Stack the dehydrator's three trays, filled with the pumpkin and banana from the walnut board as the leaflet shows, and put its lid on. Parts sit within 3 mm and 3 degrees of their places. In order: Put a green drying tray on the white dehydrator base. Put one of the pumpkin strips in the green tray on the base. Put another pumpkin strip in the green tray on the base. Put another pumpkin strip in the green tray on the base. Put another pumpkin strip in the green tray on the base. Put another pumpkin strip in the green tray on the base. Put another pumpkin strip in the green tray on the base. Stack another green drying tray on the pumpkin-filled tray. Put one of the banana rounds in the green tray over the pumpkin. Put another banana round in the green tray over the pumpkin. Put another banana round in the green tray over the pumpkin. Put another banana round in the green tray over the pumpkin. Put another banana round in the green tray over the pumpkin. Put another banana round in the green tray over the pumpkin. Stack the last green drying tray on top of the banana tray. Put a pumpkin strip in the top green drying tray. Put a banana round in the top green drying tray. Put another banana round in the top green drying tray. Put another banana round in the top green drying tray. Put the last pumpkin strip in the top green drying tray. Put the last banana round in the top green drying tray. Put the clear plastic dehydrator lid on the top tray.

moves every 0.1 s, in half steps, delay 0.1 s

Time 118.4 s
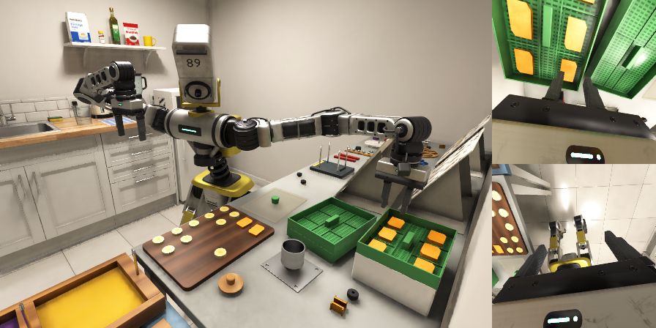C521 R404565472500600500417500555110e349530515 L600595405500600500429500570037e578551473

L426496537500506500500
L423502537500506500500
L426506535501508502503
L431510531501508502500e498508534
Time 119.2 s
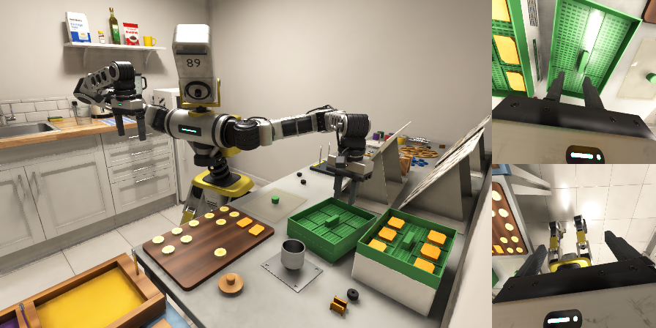C521 R404565472500600500417500555110e349530515 L571598417500600501437500578035e577552488

L479508508498502501500
L485506503498502501500
L491502502
L496500501500502500503
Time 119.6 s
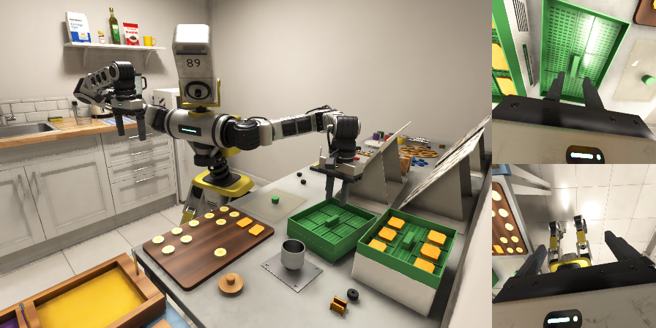C521 R404565472500600500417500555110e349530515 L569599418500600500438500578035e577552489

L500500500500500500500
L502500499500500500496
hold
L500500500
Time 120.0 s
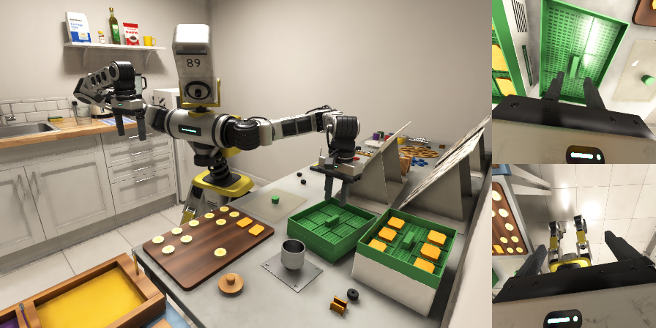C521 R404565472500600500417500555110e349530515 L569599418500600500438500578034e577552489

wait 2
L500504500
L500510500
L500516500500500500503
L500524500500500500495
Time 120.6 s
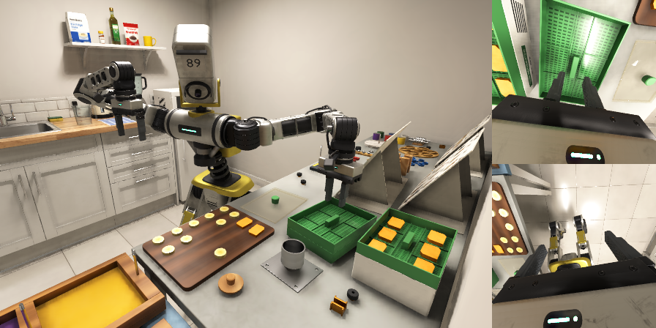C521 R404565472500600500417500555110e349530515 L569600418500600500438500578034e577553489

L500542500e501516502
L500558500
L500550500
L500532500
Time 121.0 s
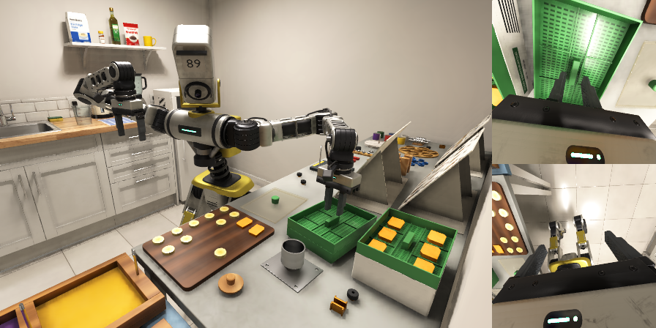C521 R404565472500600500417500555110e349530515 L569610418500600500438500578029e577555490

L500520500500500500500
L500516500500500500503
L500514500
L500510500500500500496
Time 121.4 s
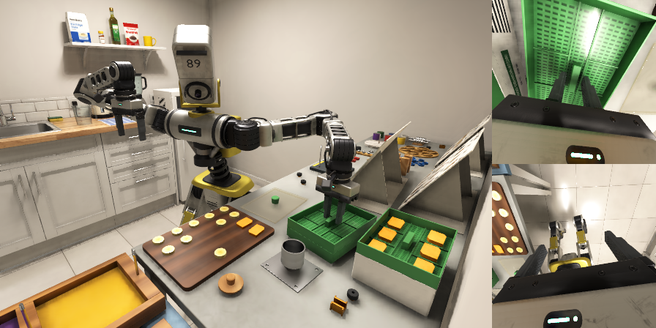C521 R404565472500600500417500555110e349530515 L569615418500600500438500578032e578556490

L500508500
hold
L500502500
L500500500500500500472
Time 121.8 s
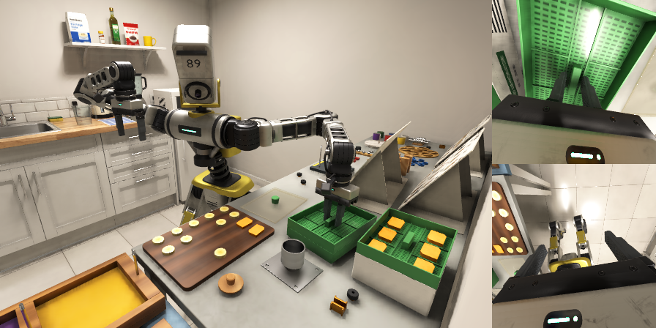C521 R404565472500600500417500555110e349530515 L569616418500600500438500578028e578556489

hold
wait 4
L500498500
L500494500
L500488500
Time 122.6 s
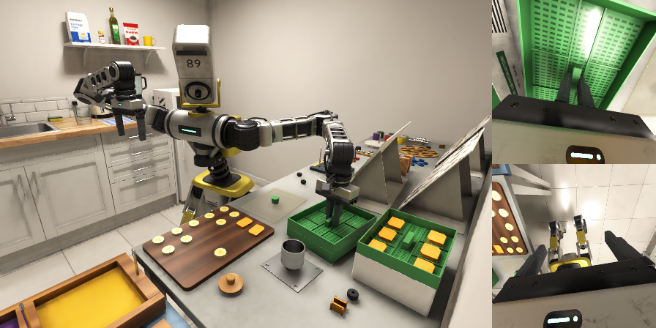C521 R404565472500600500417500555110e349530515 L569616418500600500438500578014e578556489

L500482500
L500476500e500502500
L500468500
L502458499
